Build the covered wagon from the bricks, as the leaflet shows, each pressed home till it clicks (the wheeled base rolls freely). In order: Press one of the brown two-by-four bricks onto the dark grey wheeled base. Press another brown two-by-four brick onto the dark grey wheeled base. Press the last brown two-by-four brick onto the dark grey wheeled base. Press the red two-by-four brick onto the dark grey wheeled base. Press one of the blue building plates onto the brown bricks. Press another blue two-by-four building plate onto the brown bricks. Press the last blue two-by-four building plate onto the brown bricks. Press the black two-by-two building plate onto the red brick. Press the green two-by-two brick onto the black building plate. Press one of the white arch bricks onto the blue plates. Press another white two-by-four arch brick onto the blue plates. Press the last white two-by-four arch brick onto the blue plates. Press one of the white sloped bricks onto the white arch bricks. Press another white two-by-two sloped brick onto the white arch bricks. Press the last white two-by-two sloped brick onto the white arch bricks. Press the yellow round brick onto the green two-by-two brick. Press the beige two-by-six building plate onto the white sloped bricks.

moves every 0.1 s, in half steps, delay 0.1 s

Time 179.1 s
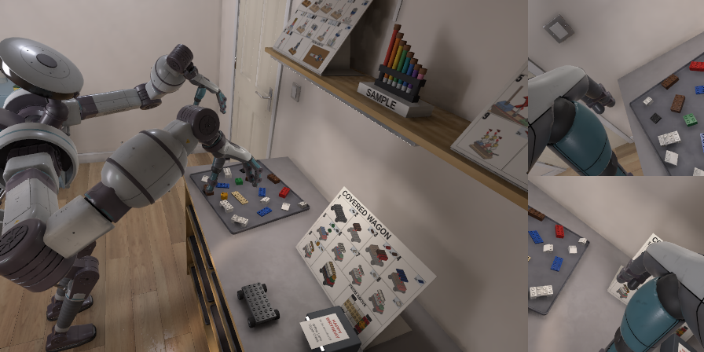C531 R497628451500600500587500549119t521487652i530630654m506630655e405623362 L457626587500600500413500451119t521514652i530370654m506370654e371638644

hold
Ri499500500m500498500
Ri497500500m500476498
Ri494500500m501446482
Ri493500499m502434454
Rm502454449
Rm502481465
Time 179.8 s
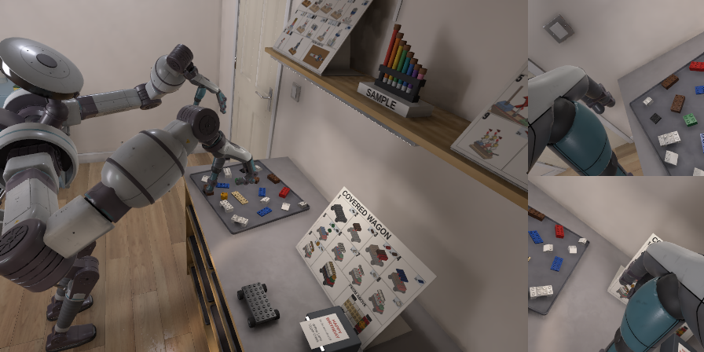C531 R497628451500600500587500549089t521486652i523627654m507564621e405623362 L457626587500600500413500451119t521514652i530370654m506370654e371638644

Rm501495486
Rm500498492
Ri499499500m500500494
Rt500503501i499496500m500500496 L499500503
Rt500507501i500494500 L494500507e487488511
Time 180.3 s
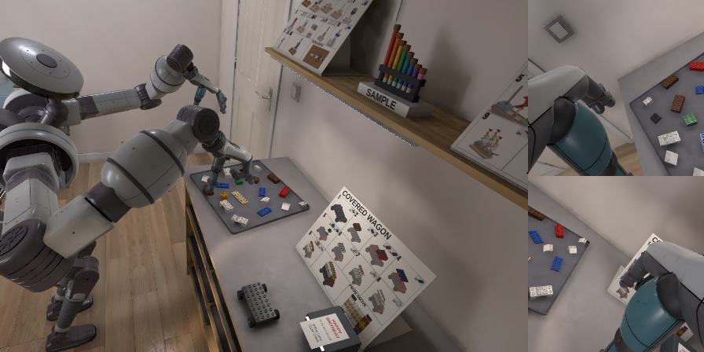C531 R497628451500600500587500549082t521486652i521623655m508554594e405623362 L457626587500600500413500451119t521514652i530370654m506370654e371638644

Rt500510501i500494499 L488500513e474478522
Rt500510501i500493499 L478498521e461470533
Rt500510500i500492499 L468500529e447464541
Rt500510500i500491500 L461498538500498500500e431456549
Rt500510500i500490500 L451496546e417450552
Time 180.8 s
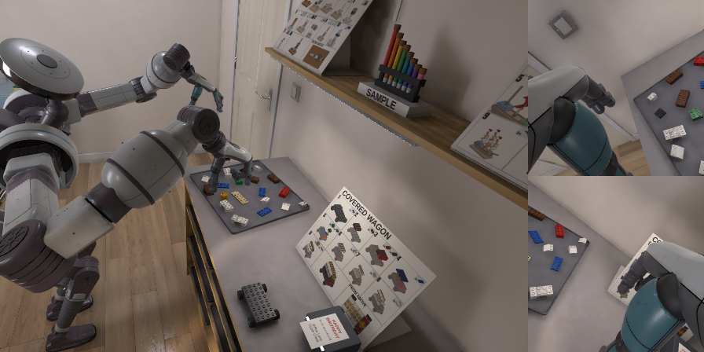C531 R497628451500600500587500549061t522501654i521610655m508554593e405624362 L452626592500600501413500451119t521514652i530370654m506370654e363632650

Rt500510500i500490500 L443500553498498501500e405454554
Rt500511500i500489500 L437498561498496501500e393446552
Rt500510500i500495500 L432500565498496501500e388450548
Rt500510500i500495500 L431498568498496501500e392476542
Rt500501500i500496500 L430496571500496500500e404500535
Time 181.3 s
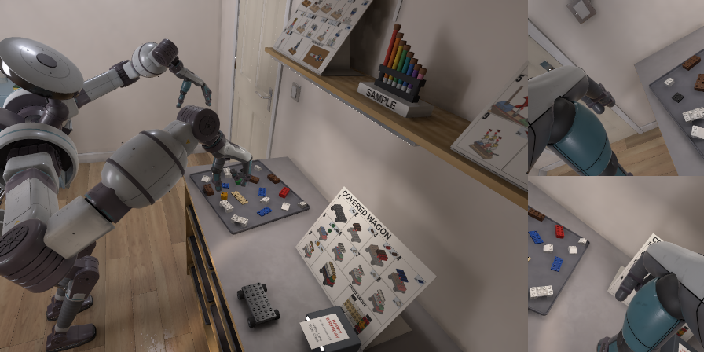C531 R497628451500600500587500549038t522517654i521596655m508554593e405624362 L435626608500600501414500449119t521514652i530370654m506370654e337618664

Rt501509499i502485498m500500497 L430502571500496500500e411514531
Rt500500499i500499500m500501500 L434502569500494500500e412516526
Ri500502500m500500501 L431502568498494501500e412514522
Rt499499501i499506501 L426502570499494503500e409516519
L426496570e407512513
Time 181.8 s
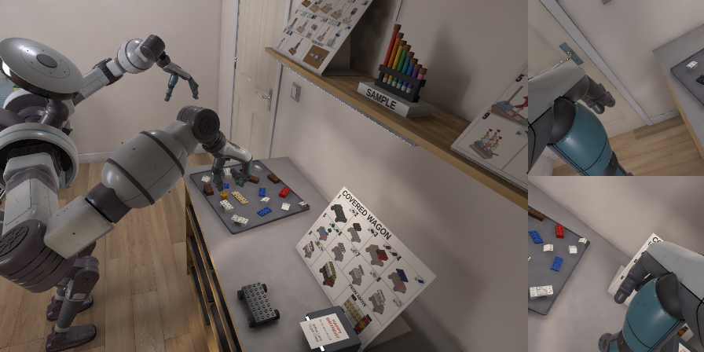C531 R497628451500600500587500549032t522521653i522592654m508554593e405624362 L417626627500600500417500445119t521514652i530370654m506370654e311621672

Rt500502500 L427502569501496502500e408516510
L431500568501494502500e411516507
L433498567500494500500e413512502
L433500567500494500500e414514498
L431502568e413514496
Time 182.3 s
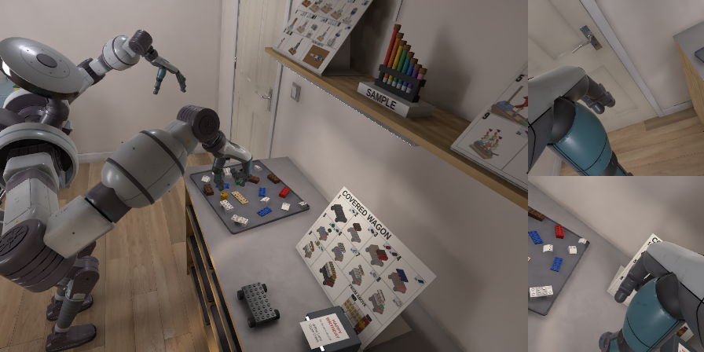C531 R497628451500600500587500549031t521523653i522593655m508554593e405623362 L398626645500600500419500441119t521514652i530370654m506370654e286625674

L430502571501496502500e414514491
L427500569501494502500
L430504564
L435502560500496500500
L443502553
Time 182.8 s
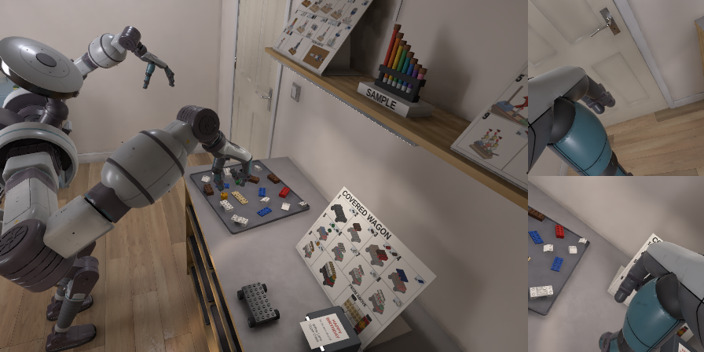C531 R497628451500600500587500549031t521523653i522593655m508554593e405623362 L377627665500600500422500438119t521514652i530370654m506370654e259629671

L451500546
L462498535
L470498528
L480500520
L488500513500498500500
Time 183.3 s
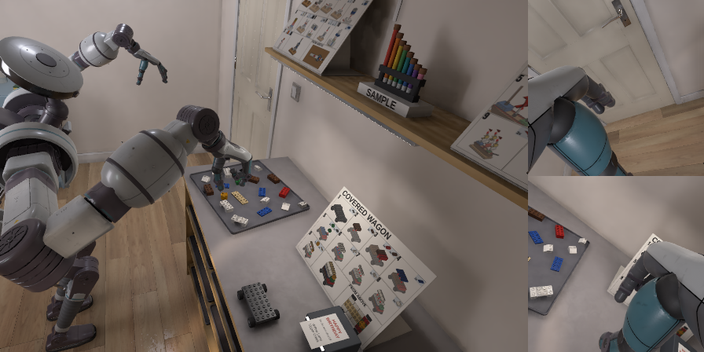C531 R497628451500600500587500549031t521523653i522593655m508554593e405623362 L367626674500600500422500437119t521514652i530370654m506370654e248631667

L496502506
hold
L500500500
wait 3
R502502499
R505508496503500501500
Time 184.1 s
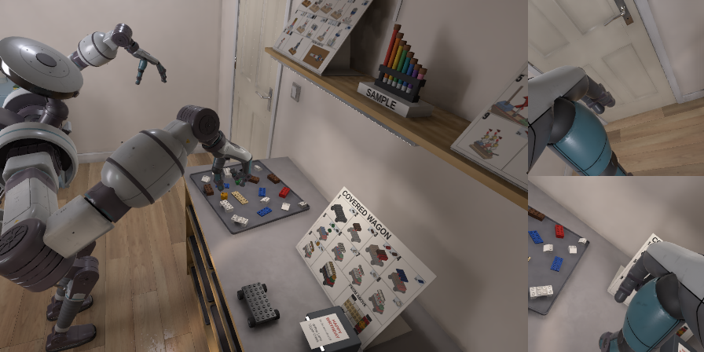C531 R497628451500600500587500549031t521523653i522593655m508554593e405623362 L366627675500600500423500437119t521514652i530370654m506370654e247631667

R508514493
R511518490503502501500
R513522489505502502500
R516526490506500504500
R518532491506500504500
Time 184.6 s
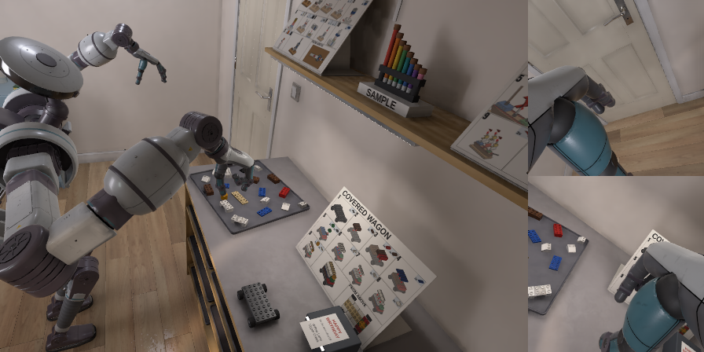C531 R499632449499600503588500548031t521523653i522593655m508554593e406628362 L366627675500600500423500437119t521514652i530370654m506370654e247631667

R521538492508500504500
R523546494508500504500e508552504 Le500498500
R526550497508500504500e514556510
R529556502510500505500e517560513 Le503504501
R531560510510498505500e518558515
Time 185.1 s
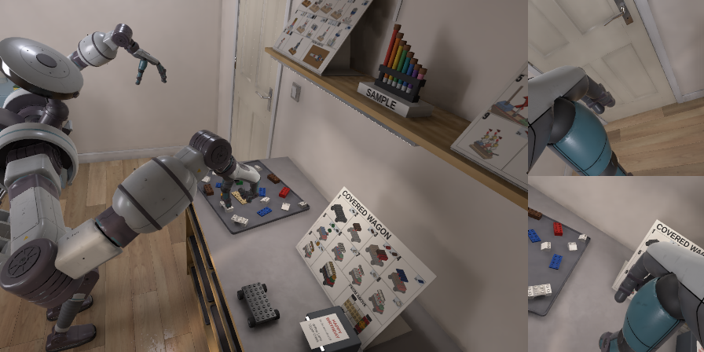C531 R504642447495599509588500548031t521523653i522593655m508554593e407639362 L366627675500600500423500437119t521514652i530370654m506370654e247630667

R530566517508496505500e520560518
R531560527508496505500e524558525
R528568536508494505500e528560530
R531568548508492504500e532560535
R530568559508492504500e534558541
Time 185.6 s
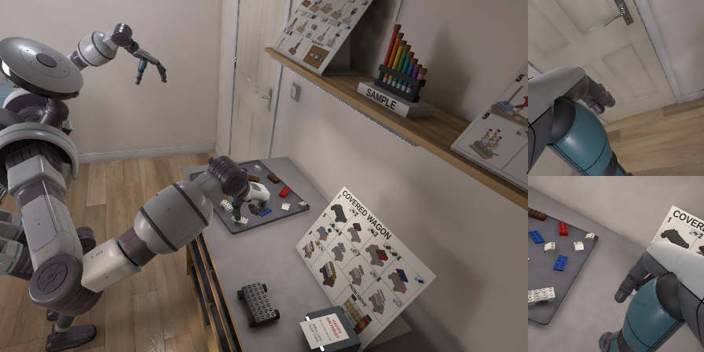C531 R512659454489598518586500551031t521523653i522593655m508554593e414654368 L366626675500600500423500437119t521514652i530370654m506370654e247630667

R530564570508490504500e536552546
R525562580508488504500e540548551
R523558592507488502500e542544557
R521554603504486500500e544538563
R519548610504484499500e546530568
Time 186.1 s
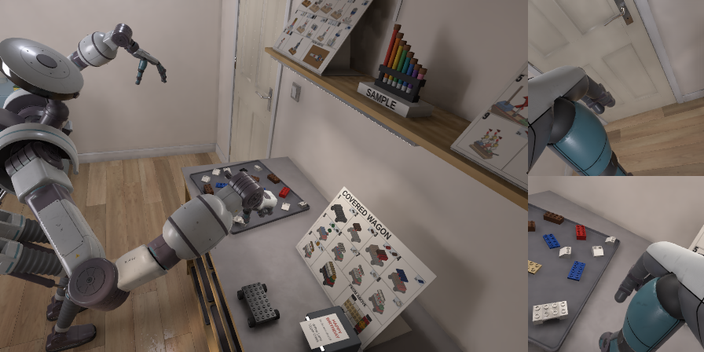C531 R519676474483596523580500560031t521523653i522593655m508554593e424668382 L366627674500600500423500437119t521514652i530370654m506370654e247631667

R515542616502484499500e548526572
R510534620501484497500e548520574
R505528624500482496500e547512574
R502522627500482494500e545504577
R498514627498482494500e544498578
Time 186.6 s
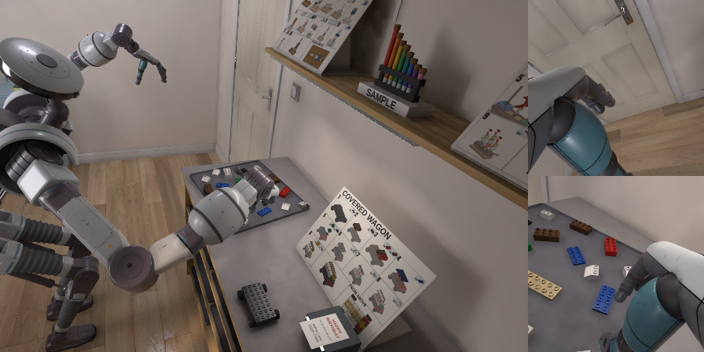C531 R523687505480596521570499572031t521523653i522593655m508554593e438674402 L366627675500600500423500437119t521514652i530370654m506370654e247631667

R494510624497482492500e542492578
R492504618497482491500e538488575
R489500615497482491500e536482574
R487496609494484489500e533478573
R485492604494484489500e527474569
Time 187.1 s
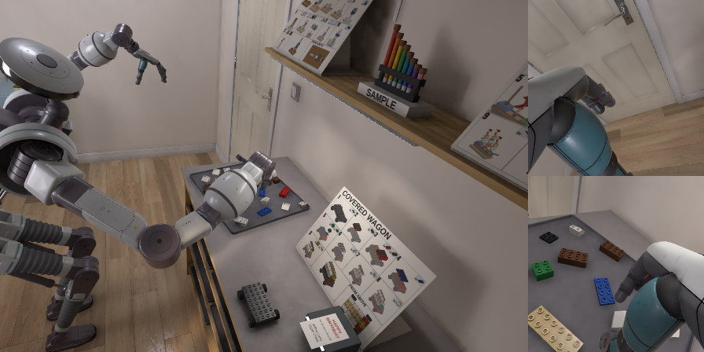C531 R521689540483598513554498584031t521523653i522593655m508554593e451670428 L366627675500600500423500437119t521514652i530370654m506370654e247631667

R483492594494486489500e523474564
R485490587496486489500e521472558
R486490578496486489500e518472555
R485488569494488489500e515472552
R486488561494490489500e512474545
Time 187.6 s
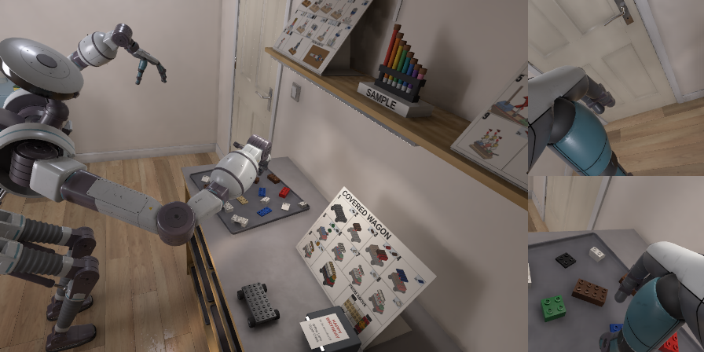C531 R518687562490599506543499590031t521523653i522593655m508554593e456664442 L366627675500600500423500437119t521514652i530370654m506370654e247630667

R488488554497492491500e510476539
R491490544497492491500e508478533
R492490535495494493500e506480528
R493494528496496495500e506486521
R495494521499496496500e503490514
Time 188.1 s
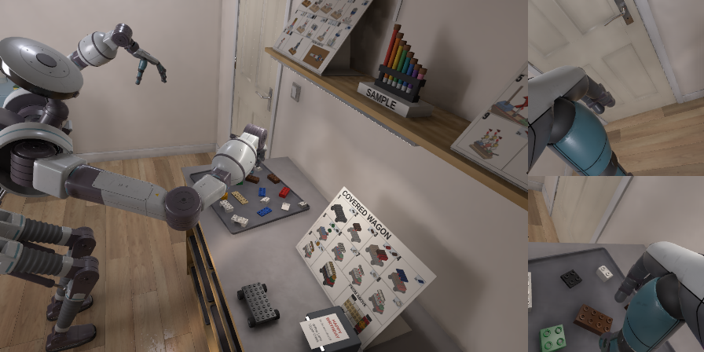C531 R515685575498600501536500593031t521523653i522593655m508554593e459658452 L366627675500600500423500437119t521514652i530370654m506370654e247630667

R498498511e500494506
hold
hold
R500500500
hold
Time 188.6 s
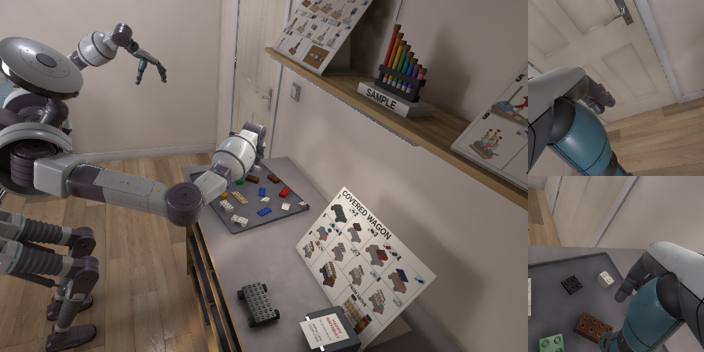C531 R515684578500600500535500594031t521523653i522593655m508554593e459656455 L366627674500600500423500437119t521514652i530370654m506370654e247630667

hold
R500502500
R500508500
R499514503
R499520503i500499500
R498526501t500501500i500497500
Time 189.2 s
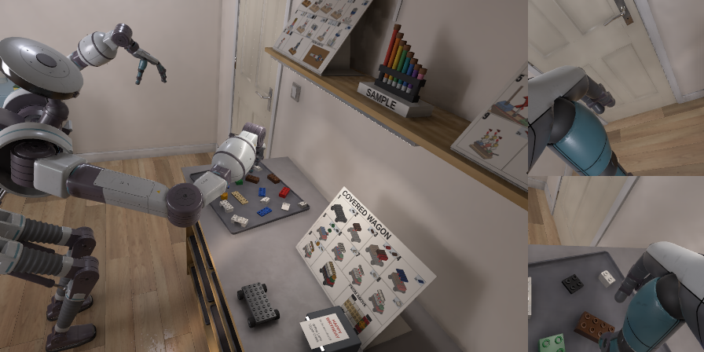C531 R515686578500600500535500594031t521523653i522593655m508554593e459657455 L366627675500600500423500437119t521514652i530370654m506370654e247630667

R498532501t500499500i500499500
R498536501t500501500
R501538502499500498500t500500501
R501536502t500501500i500498500
R498532501t500501500i500499500
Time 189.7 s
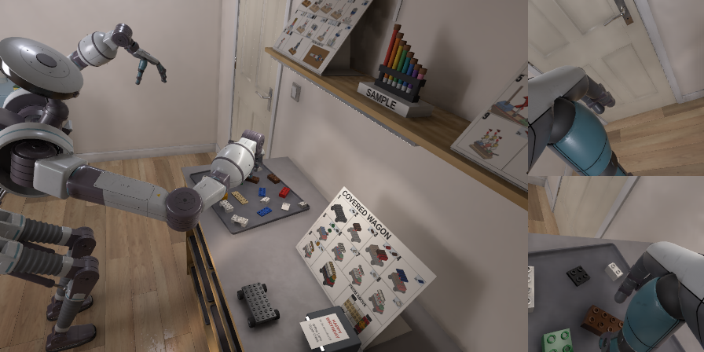C531 R514695579500600500535500594030t521523653i522592655m508554593e458661454 L366627675500600500423500437119t521514652i530370654m506370654e247630667

R500526500
R502520499t500501500
R500514500
R500510500
hold
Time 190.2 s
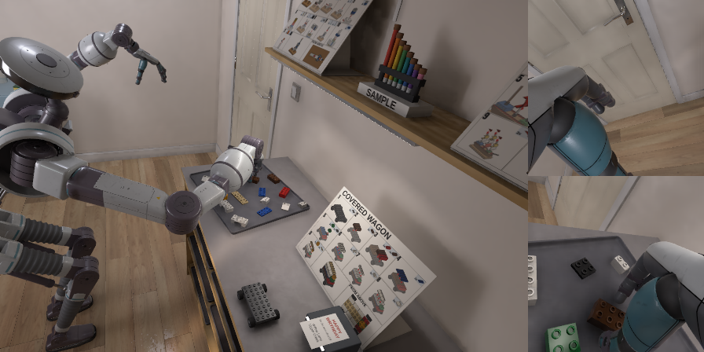C531 R514701579500600500535500594028t522524653i522591655m508554593e457664454 L366627675500600500423500437119t521514652i530370654m506370654e247630667

hold
hold
R499502498t500502500i500498500
Rt500504499i500495499m500500499
Rt501512498i502487498m500500497
R500500500t499502500i500498500m500501500
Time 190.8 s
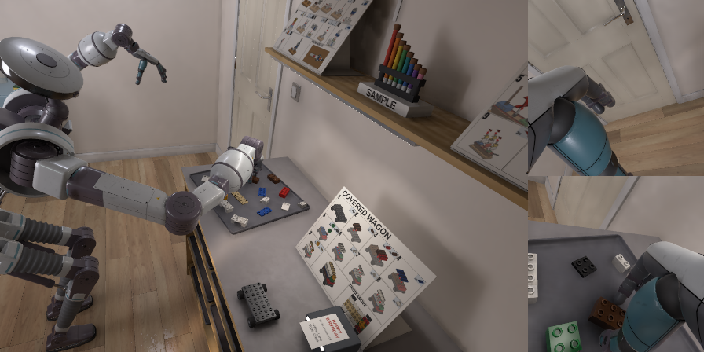C531 R514701579500600500535500594023t522527653i522588654m508554592e457665454 L366627675500600500423500437119t521514652i530370654m506370654e247630667

Rt499501501i500498501m500500501
Rt499500501i499499501
Rt500503500i500496500
Rt500505500i501494500
Rt500505500
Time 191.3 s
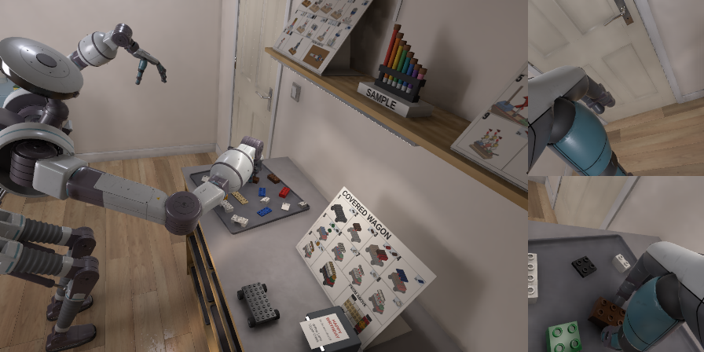C531 R514701579500600500535500594016t521532653i523582655m509554593e457665454 L366627675500600500423500437119t521514652i530370654m506370654e247630667

Ri500494500
Rt500505500i500493500
Rt500506500i501492500
Ri501491499
Rt500505499i501491498
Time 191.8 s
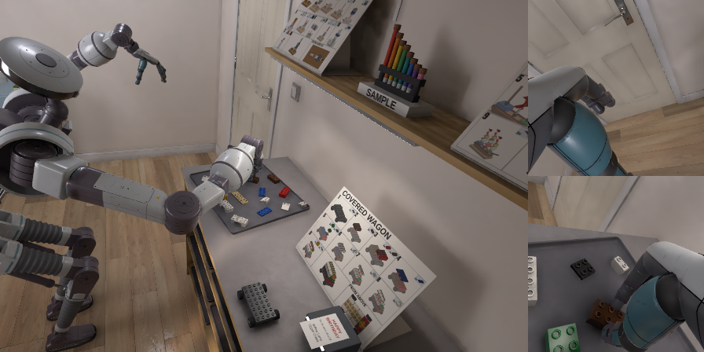C531 R514700579501600500535500594011t521535654i523578657m509555593e457664454 L366626674500600500423500437119t521514652i530370654m506370654e247630667

Rt501514497i502483495m500500497
Rt501511497i502488496m500499496
R503502501500500500500t501507498m500500496
Rt501505498i501494498m500500497
Rt501506499i501494499m500500497
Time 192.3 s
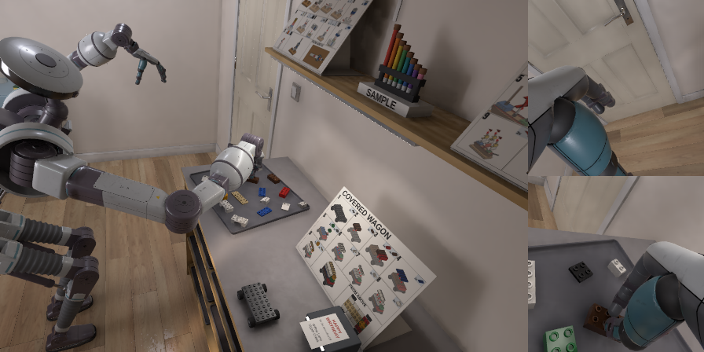C531 R514698579501600500535499594000t522544652i525564653m509554589e458664454 L366626674500600500423500437119t521514652i530370654m506370654e247630667

Ri501495499
Rt501505499i501495499m500500498
R502510499t501507498i501494498
Rt501508498i501493498m500500498
R503502501t502508498i501492497
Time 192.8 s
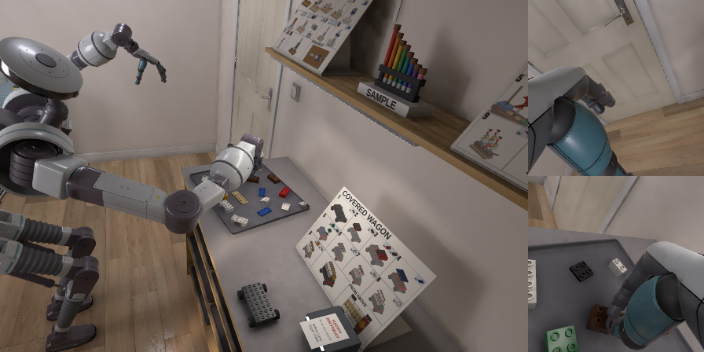C531 R514698579501600500535500594000t521547651i526561653m509554586e458664454 L366626674500600500423500437119t521514652i530370654m506370654e247630667

Rt502509498i501491497
Rt502509497i502490496m500501499
Rt502510497i502489496
Rt502511496i502488495m500500499
Rt502507498i501493497m500499500
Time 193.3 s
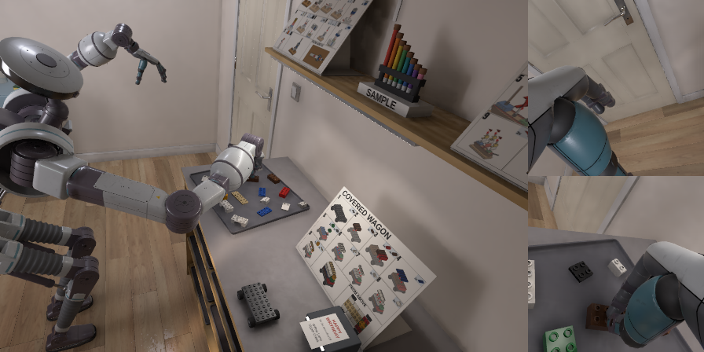C531 R514698579501600500535500594000t521549651i526560653m509555583e458664454 L366626675500600500423500437119t521514652i530370654m506370654e247630667

Rt501493501i498510501m500499504
Rt501479502i497524502m500500508
Rt501476502i496527502m500501508
Rt500481501i496525501
Rt500492501i497523500m500500502
Ri498518499
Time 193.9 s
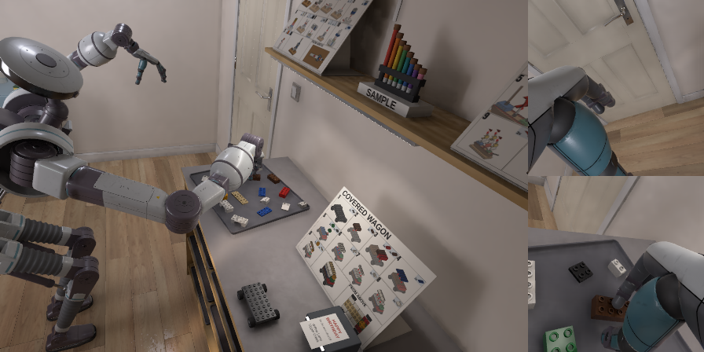C531 R514698579501600500535499594023t521527653i523584654m509555592e458664454 L366626674500600500423500437119t521514652i530370654m506370654e247630667

Ri498512499
Ri499506500
Ri500502501
Ri500499501
Ri500497501
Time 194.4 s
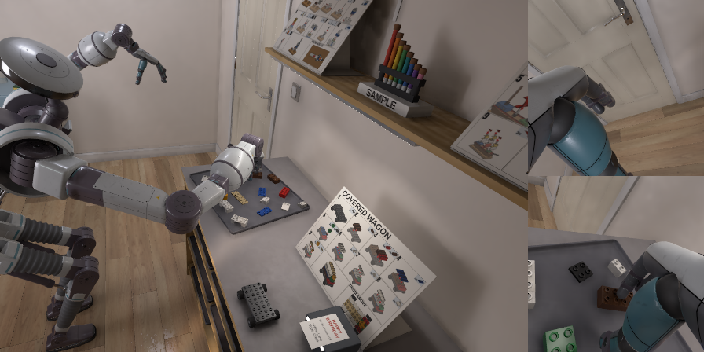C531 R514698579501600501535499594033t521524654i521600654m509554593e458664454 L366626675500600500423500437119t521514652i530370654m506370654e247630667

Ri501495501
Ri501494501
Ri501493500
Ri501492500
Ri501492500
Ri501493500
Ri501494500
Ri501495499
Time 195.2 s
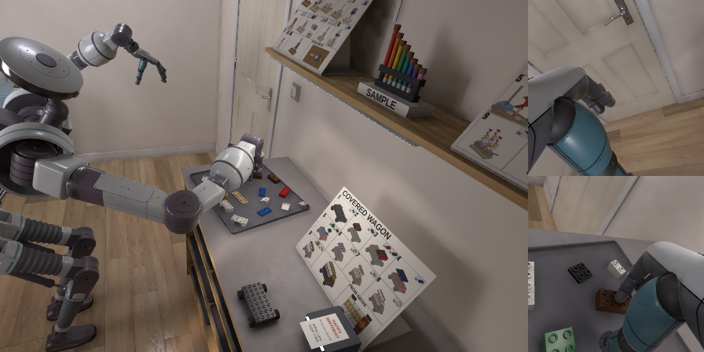C531 R514698579501600501535499594030t521524654i522593655m509554593e458664454 L366627675500600500423500437119t521514652i530370654m506370654e247630667

hold
Ri500496499
hold
R499508498i500498500
R499514496
R499514496496498501500i500499500
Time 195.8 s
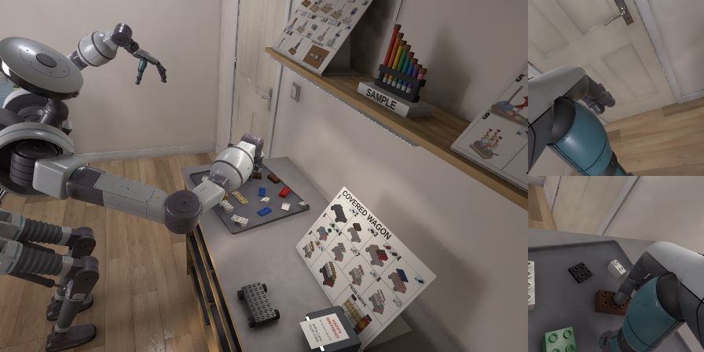C531 R514698579501600501535499594028t521524654i522590654m509554593e458664454 L366627675500600500423500437119t521514652i530370654m506370654e247630667

R500508500497494503500
R501504504497492503500i500498500
R503502508498488501500
R504500511498484501500
R505498513498482501500i500501501
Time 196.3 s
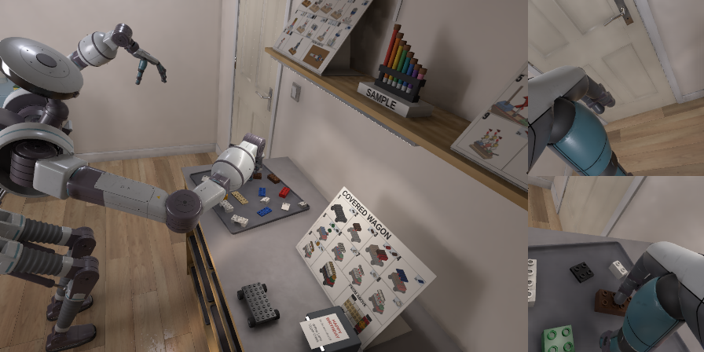C531 R515698579500600501529499596027t521524654i522589654m509554593e458664455 L366627674500600500423500437119t521514652i530370654m506370654e247630667

R507498512498482501500
R507498514498480501500i500502500
R507500514498478501500i499502500
R506500515498480501500
R503500514500484500500i500501500
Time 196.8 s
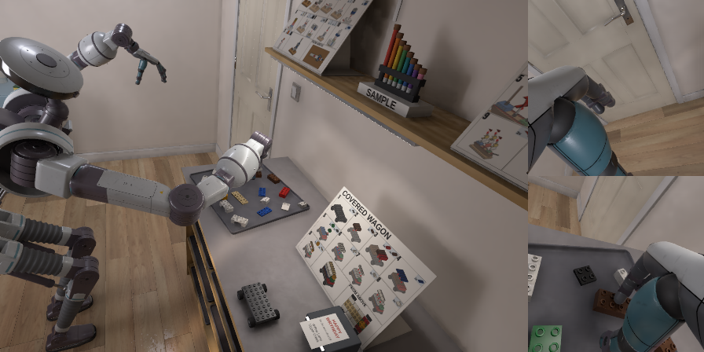C531 R516697583500600499511501599028t521524654i522591655m509554593e458663464 L366627675500600500423500437119t521514652i530370654m506370654e247630667

R502502512500486500500
R503504509500488500500
R505504509500490500500
R505508507498492501500
R504512505i499502500
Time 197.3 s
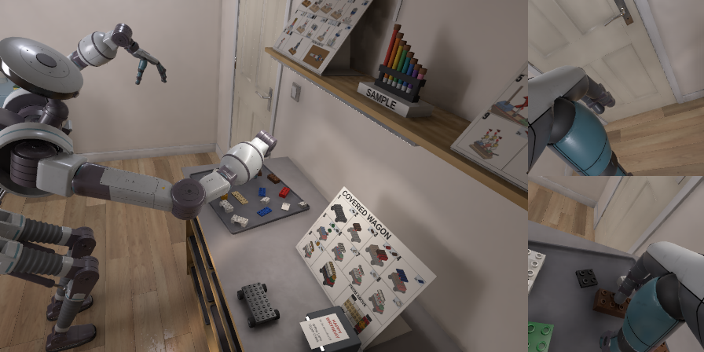C531 R517697586500600500499500600028t521524654i522591655m509554593e458662470 L366626674500600500423500437119t521514652i530370654m506370654e247630667

R503514501
Ri499504500
Ri499505500
Ri499505501
Ri499506501
R503514501
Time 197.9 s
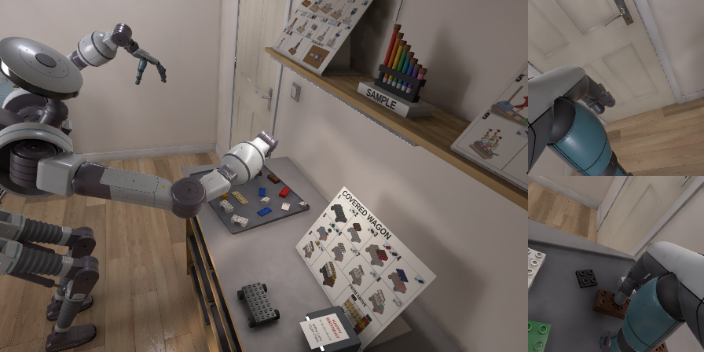C531 R518698586499600500497500600027t521524654i522589654m509554593e458662472 L366626674500600500423500437119t521514652i530370654m506370654e247630667

R503520501i499507501
R501524502i499505501
R500530500497502499500i500501500
R502534499i500498500
R502538499e498504501
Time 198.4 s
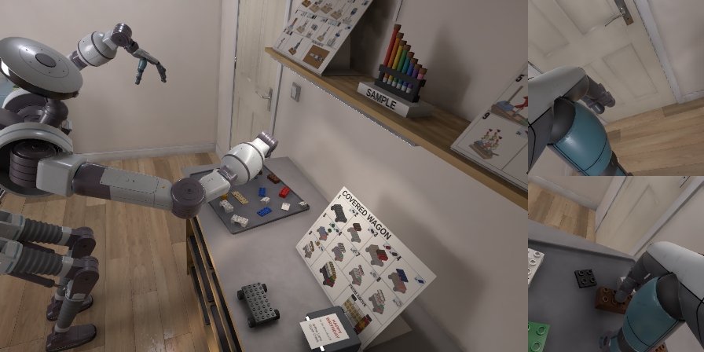C531 R518698587500600501497499600030t521524654i521594655m509554592e458663471 L366626674500600500423500437119t521514652i530370654m506370654e247630667

R502540499i500498500
R504542499
Ri500499501
Ri500499501
hold
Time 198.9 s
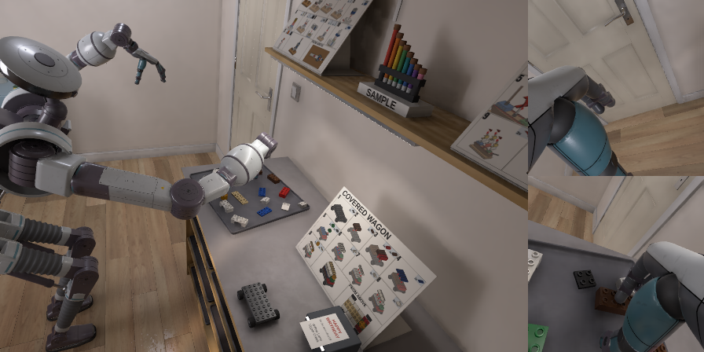C531 R518699588500600503497497600029t521524654i522592654m509554593e458663471 L366626674500600500423500437119t521514652i530370654m506370654e247630667

hold
R503534497
R503526497i500500501
R504514499
R502502499
R502490499
R502476499
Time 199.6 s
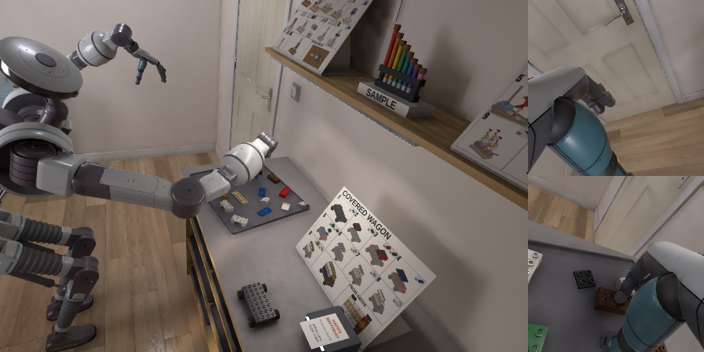C531 R518698587500600501497499600029t521524654i522592655m509554593e458663472 L366627675500600500423500437119t521514652i530370654m506370654e247630667

R499468498
R497470499
R500478500
R500486500
hold
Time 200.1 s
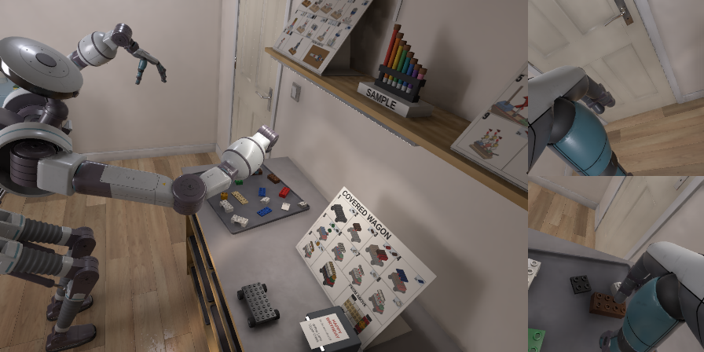C531 R518692587500600499498501600029t521524654i522592655m509554593e458659473 L366626674500600500423500437119t521514652i530370654m506370654e247630667

R500500500
hold
hold
R501500502500502500500
R501500502500504500500
R500502504500508500500t500499499i500501499
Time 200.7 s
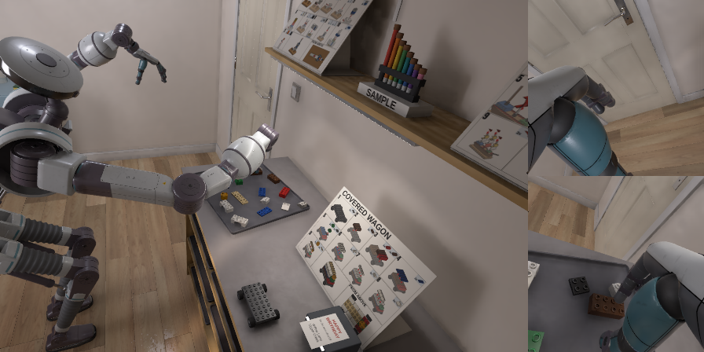C531 R518691587500600499499501600029t521524654i522592655m509554593e458658473 L366627675500600500423500437119t521514652i530370654m506370654e247630667

R500502504500512500500t500500499i500500499
R500502506500516500500t500497500i499503500e502496489
R500500506500520500500t500498500i499502500
R501500508500524500500t500496500i500504500
R501500508502528499500t500499500i500501500
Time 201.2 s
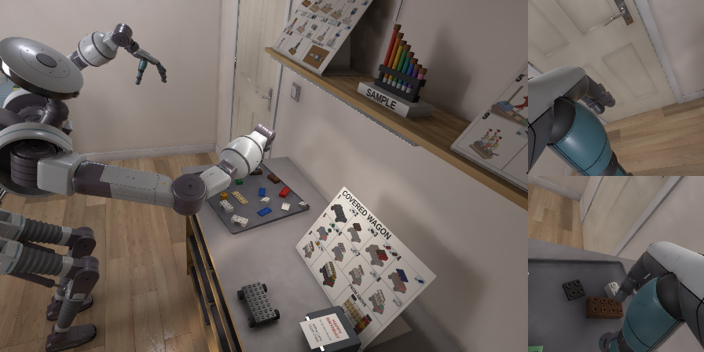C531 R518691589500600499513501599032t521522653i521594655m509554593e459658471 L366627675500600500423500437119t521514652i530370654m506370654e247630667

R499500509501532497500t500496500i500503500
R499502509499534498500t500498500i500501500
R499500509500534500500t500496500i500504500
R499500509500534500500t500499500i500501500
R499500509499534498500t500496500i500504500e502490495
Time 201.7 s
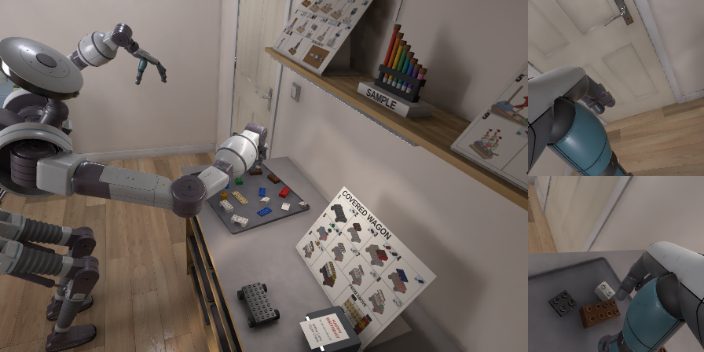C531 R518691591499600499542501591038t521518653i521598655m509554593e459658468 L366627675500600500423500437119t521514652i530370654m506370654e247630667

R499500509499534498500t500499500i500501500
R500498506501534497500t500496500i500504500
R498502507502534499500t500499500i500501500
R498502507500534500500t500496500i500504500
R499504509497534499500t500499500i500501500
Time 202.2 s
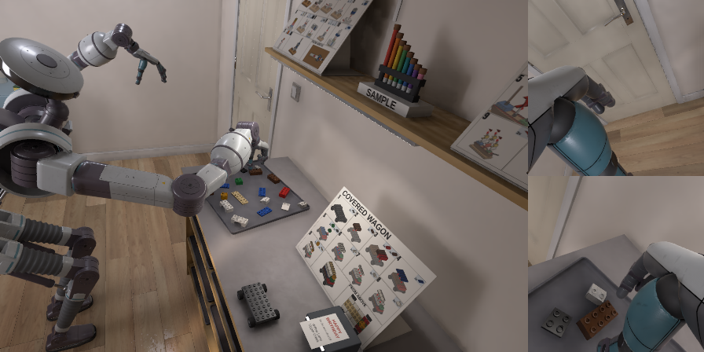C531 R518691593499600500569501573043t521515653i521601655m509554593e459657469 L366626675500600500423500437119t521514652i530370654m506370654e247631667

R500504511499534498500t500496500i500504500
R500504511499534498500
R500504506499530498500t500497500i500503500e499492522
R500506504500528500500e499492520
R500506504500526500500
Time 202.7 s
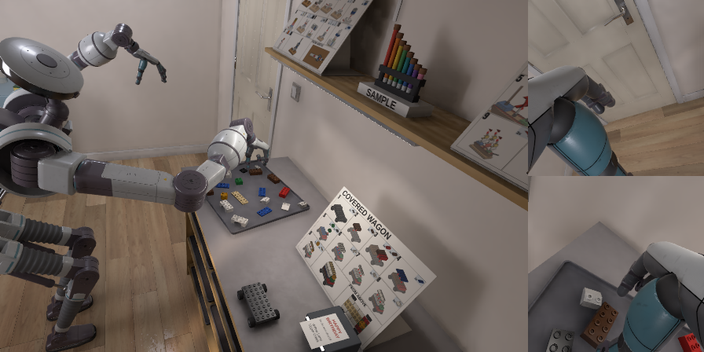C531 R518692595500600500587500549049t521510653i521606655m509554593e459656474 L366627675500600500423500437119t521514652i530370654m506370654e247630667

R500510504497522499500
R501508502497516499500
R501506502500512500500
R500506500
R498508501
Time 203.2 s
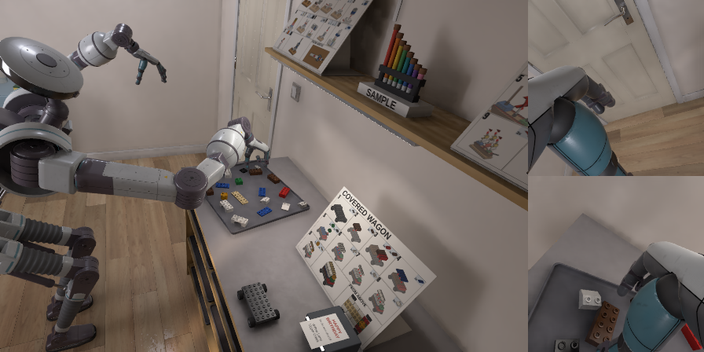C531 R518694596500600500594501533050t521510653i521606655m509554593e458656478 L366627675500600500423500437119t521514652i530370654m506370654e247630667

hold
hold
R500500500
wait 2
R500506500
R500510500
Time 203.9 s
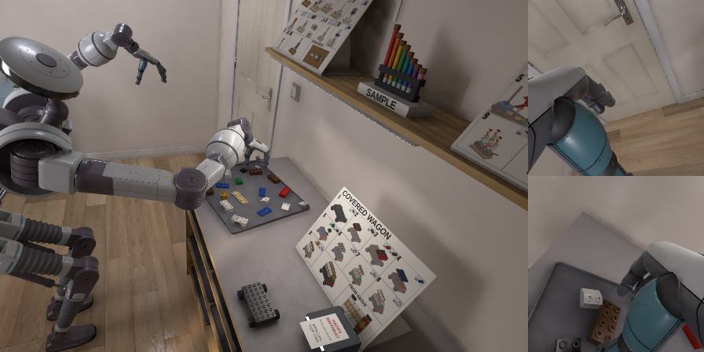C531 R518695596500600499594501534050t521510653i521606655m509554593e458657478 L366627675500600500423500437119t521514652i530370654m506370654e247630667

R500512500500502500500
R500512500
R498512501
R498512501
R500512500
